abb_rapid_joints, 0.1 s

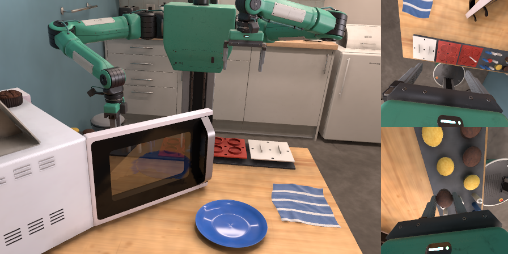R joints 86 51 -103 104 -96 75 -36, 562 -272 87, -1 1 -100, -100 0 1, 40. L joints 103 42 -84 105 -77 101 -115, 548 182 359, 0 0 -100, 0 -100 0, 110. Torso joints 600. Base. Camera 1708 94 634, -91 -7 -41, -9 100 4
T_ROB_R: MoveAbsJ [85.9,51.3,-103.2,104.2,-96.3,74.5,-36.0], vmax, fine, tool0;
T_ROB_R: g_MoveTo 40.4;
T_ROB_L: MoveAbsJ [103.1,41.9,-84.3,105.0,-76.7,101.3,-115.0], vmax, fine, tool0;
T_ROB_L: g_MoveTo 110.0;
Set_torso [599.9];
Set_base [0.0,0.0,0.0];

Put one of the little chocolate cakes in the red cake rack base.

T_ROB_R: MoveAbsJ [88.1,46.5,-102.9,105.3,-94.7,76.4,-30.6], vmax, fine, tool0;
T_ROB_R: g_MoveTo 37.9;
T_ROB_L: MoveAbsJ [103.0,41.9,-84.3,105.0,-76.8,101.2,-115.1], vmax, fine, tool0;
Set_torso [600.8];
Set_base [0.1,0.1,0.0];
